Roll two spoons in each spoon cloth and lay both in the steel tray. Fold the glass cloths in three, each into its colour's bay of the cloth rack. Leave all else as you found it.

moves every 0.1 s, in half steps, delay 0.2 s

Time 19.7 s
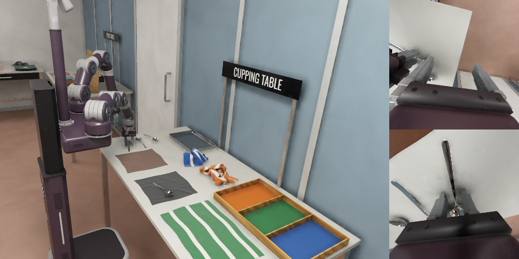C521 R394722727496599513403499477035e392621666 L362693753500600500447500585094e354572725

hold
R500498497
R500498497500500500486
hold
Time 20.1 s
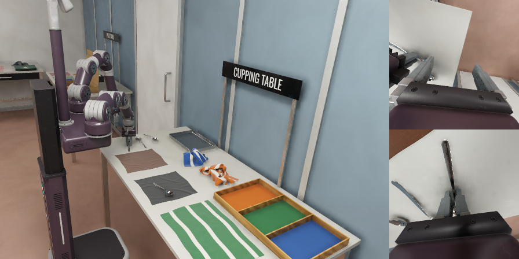C521 R394722727497599514403500477014e392621666 L362693753500600500447500585094e354572725

hold
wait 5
R501480496
R501458491
R508436481
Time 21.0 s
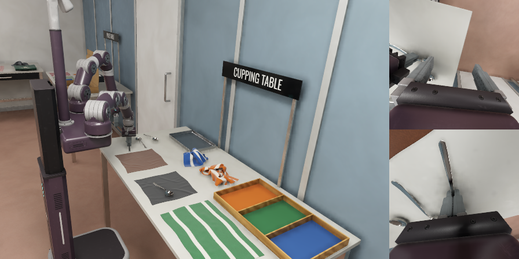C521 R394721727497599514403500477005e392619666 L362693753500600500447500585094e354572725

R517428468499500502500
R528444446499496502500
R538468429499492502500
R542486419497492500500
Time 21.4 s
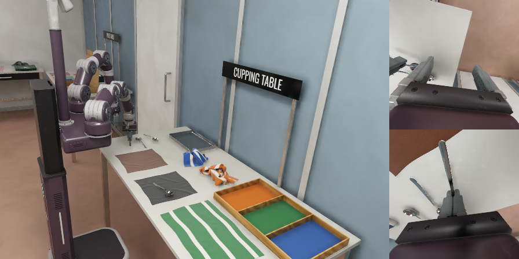C521 R398708721496599515403500476005e395601663 L362693753500600500447500585094e354572725

R544494416498492499500
R544496416498490499500
R544496416498490499500
R545498414498492499500
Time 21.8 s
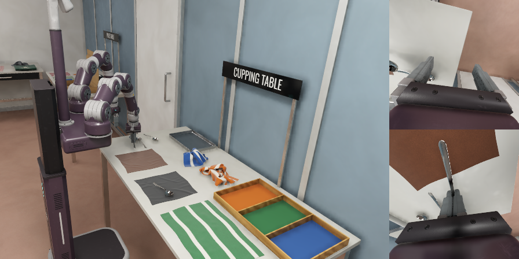C521 R408706703495599514405500469005e402591658 L362693753500600500447500585094e354572725

R545498414500492500500
R544498416499490502500
R546498417497490500500
R545498419498492499500
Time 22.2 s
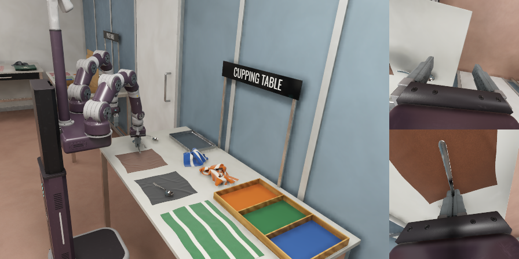C521 R418706686494599514407499463005e411586650 L362693753500600500447500585094e354572725

R543496418498492499500
R545496414498492499500
R545496412500492500500
R544498413500490500500
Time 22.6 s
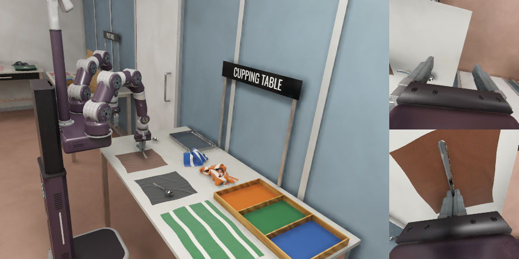C521 R428705668493599513410499457005e419583639 L362693753500600500447500585094e354572725

R541500417498490499500
R542502419498492499500
R543500418498492499500e538496453 Le498500499
R544498416498490499500
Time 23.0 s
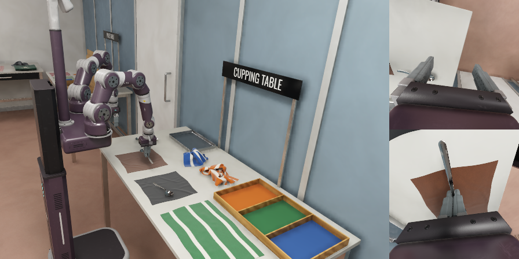C521 R439705648492599513413500450005e425583625 L362693753500600500447500585094e354572725

R544498416498490499500
R544498416498492499500
R546498417498492499500
R545500419498490499500
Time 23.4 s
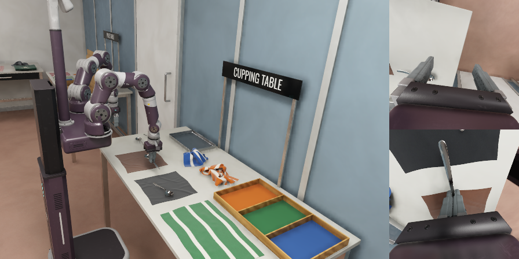C521 R448705633491599513417500445005e433582613 L362693753500600500447500585094e354572725

R545502422498490499500
R545510422498492499500
R543520425498494499500
R536530438498496499500
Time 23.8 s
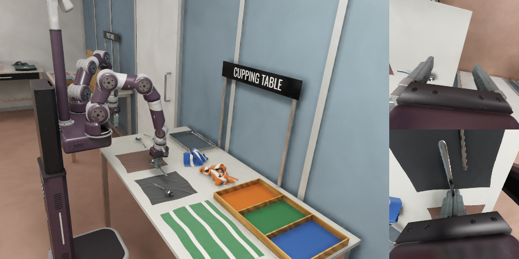C521 R458706616491599512421500439005e439584602 L362693753500600500447500585094e354572725

R529534452
R519530467
R510522478
R504512488
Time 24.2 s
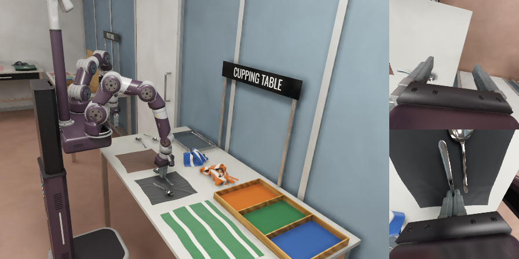C521 R465713605490599512422500438005e445591595 L362693753500600500447500585094e354572725

hold
hold
hold
R500510500
R500522500
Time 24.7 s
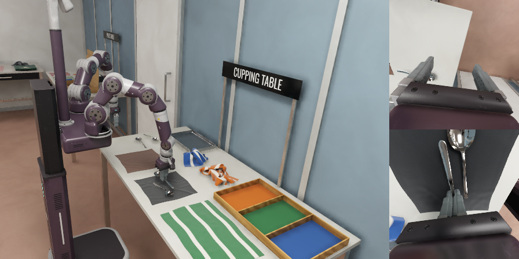C521 R465714604491599511422500438005e445593594 L362693753500600500447500585094e354572725

R498526499
R497522498498500499500
R498518496
R498514499
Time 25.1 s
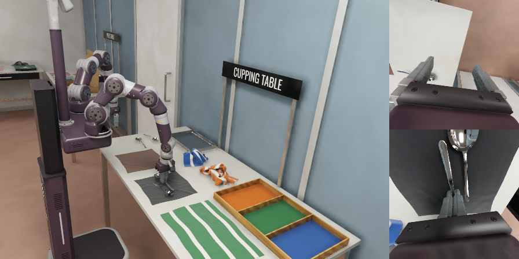C521 R465719604491599511422499438005e447597595 L362693753500600500447500585094e354572725

R498506499
R498500499500500500514
R498498499500500500507
R498498499500498500495
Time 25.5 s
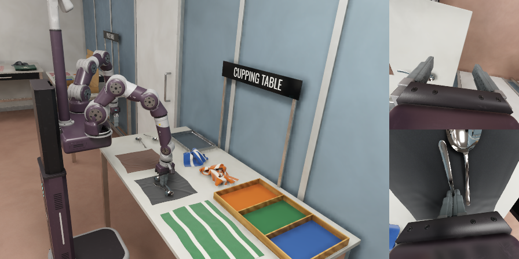C521 R465722604491599510422499438011e447599595 L362693753500600500447500585094e354572725

hold
hold
hold
R498494499 L507500497500508500500
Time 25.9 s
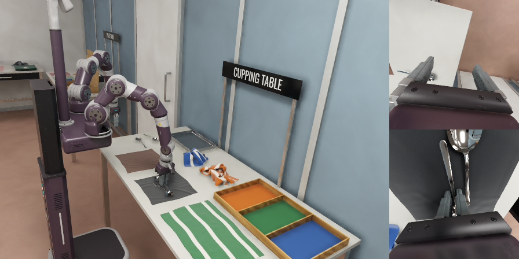C521 R465722604491599510422499437014e447599595 L362693753500600500447500585094e354572725

R498490499 L516500494500516500493
R497484498501502498500 L525502493500524500500
R497480498 L532502493500532500496
R497480498 L536504491500534500500
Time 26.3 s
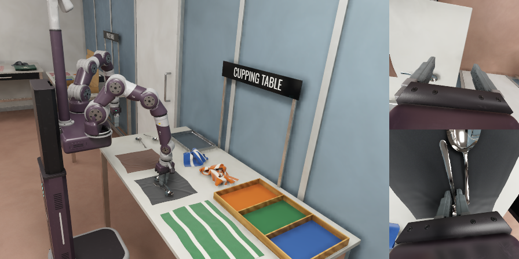C521 R465720604492599511422500438014e447597595 L366694752500600500457500590087e356573725

R500478497 L537504489500534500495
R500478497 L536504491501534498500
R497478498 L537504492501534498496
R497478498 L537504492500534500500
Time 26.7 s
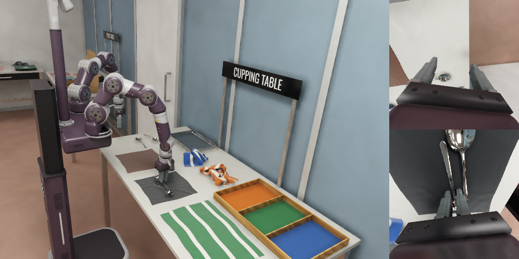C521 R465715604492599511422500438014e445593594 L375695750500600500486500599074e362574724

R496480499502500501505 L536504491498536499495
R498480499 L536504491500536497500
R497480498500500500500 L535502492501534498496
R495480497498502499500 L536502494500534500500
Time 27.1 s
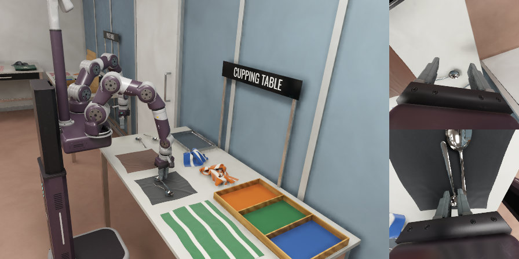C521 R464711604491599511422500438019e444589594 L383696749500600500510500599069e368576722

R495480497497504498504 L536504494500534500495
R495480497495504497500 L537504492501534498500
R495480497495506497504 L537502492501534498496
R496478495497506498500 L537502492500534500500
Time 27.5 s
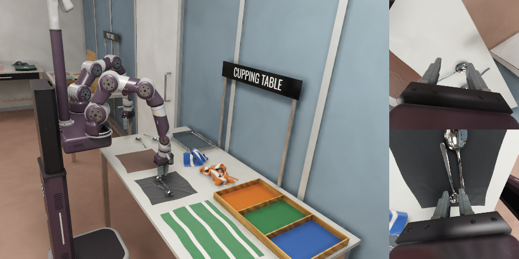C521 R464706603494599509420500440023e442585594 L391697748499600500536500593060e373578721

R496478495497504498503 L536502491498534499496
R496480495495504497500 L531502490500534497500
R495480497495504497503 L527504492501534498495
R493480495496504499500 L523504494500534500500
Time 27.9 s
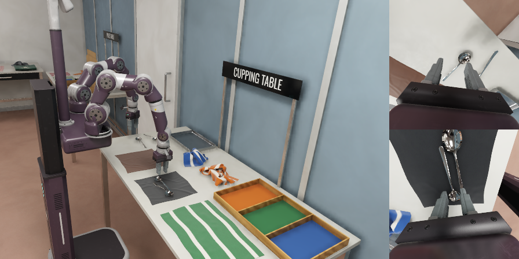C521 R463702602497600506418501443030e439580595 L399698746500600500560500580052e378580719

R493480495496504499503 L521508495500534500495
R493480495497504498500 L529516491501530498500
R495478494497504498500 L535524488501524498496
R495482494497504498500 L535534485500518500500
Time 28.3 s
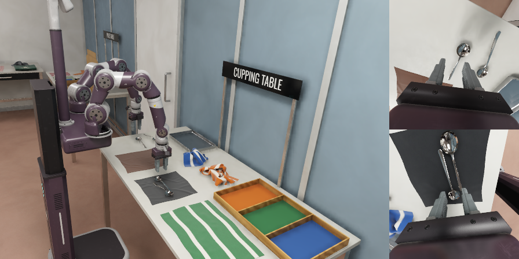C521 R462697601499600503416501446036e437576595 L406702744500600500579500561038e382583718

R495486497497502498504 L529540486500512500500
R495490497 L521538490501508498500
R497492498498502499500 L512528494500506497500
R497494498 L503514495
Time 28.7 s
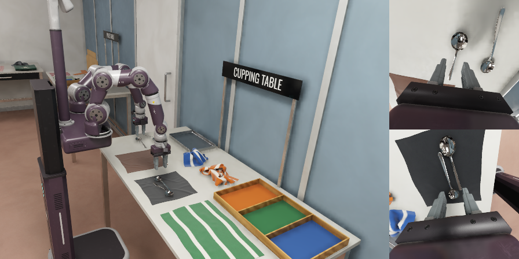C521 R461694601500600501415501447040e435573595 L412709742499600500584501554038e388592717

L498502499501502498503
hold
hold
L500498500500498500495
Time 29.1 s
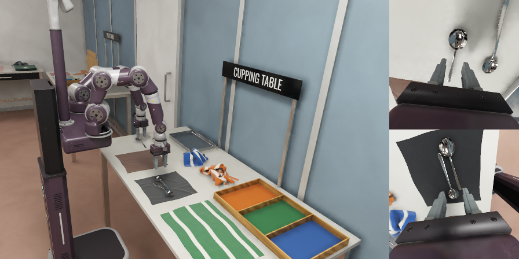C521 R461694600501600500415501448040e434572595 L413711742500600500585500552041e388593718

hold
L498498499500500500500
hold
hold
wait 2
